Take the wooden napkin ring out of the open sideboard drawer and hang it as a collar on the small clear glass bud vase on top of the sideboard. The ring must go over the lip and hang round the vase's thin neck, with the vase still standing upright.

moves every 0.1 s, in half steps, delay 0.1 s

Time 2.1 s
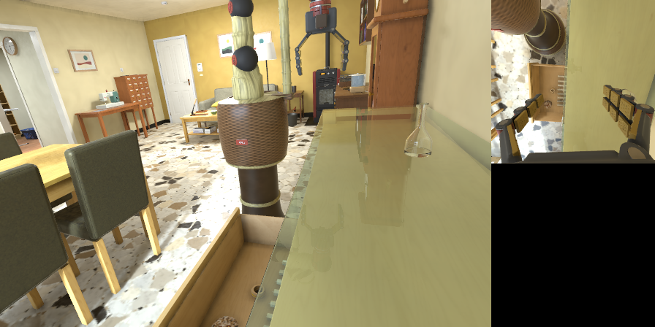C520 R558512477501600500598499480118e515392559

R417568487499478502460
R420574487499478502464
R423578481499478502500
R426584481499478502500
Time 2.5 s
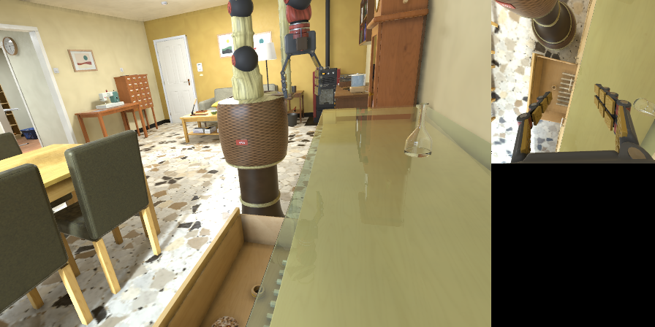C520 R541527473501600500600499496091e512395553

R430586478497478501500
R435592477497476501500
R439594474497476501500
R444596473499478502500
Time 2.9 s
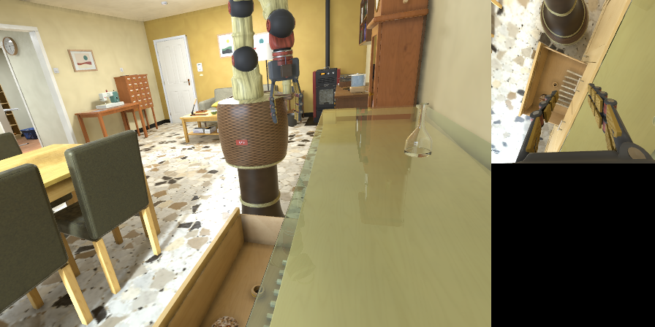C520 R527545469501600501599499512064e509402542

R447596472499478502500
R450598474497478501500
R452598475497478501500
R452596475497478501500
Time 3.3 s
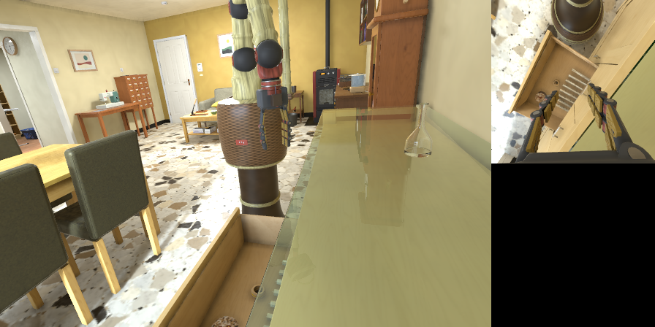C520 R516565462501600501596499528064e506414527

R453596469497476501500
R456596468497476501500
R459598467497478501500
R462600469497478501500
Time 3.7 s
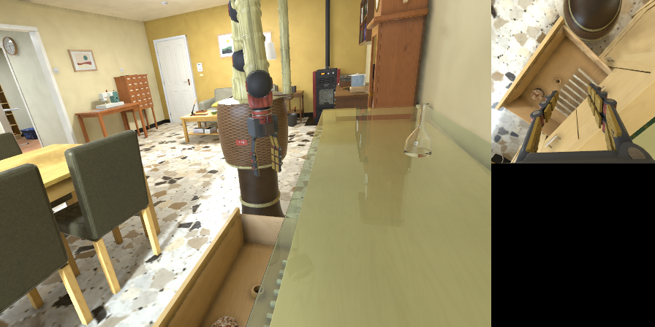C520 R506586456501600501590499543064e502429514

R464606470497478501500
R467608469497478501500
R469606466497478501500
R471604467497476501500
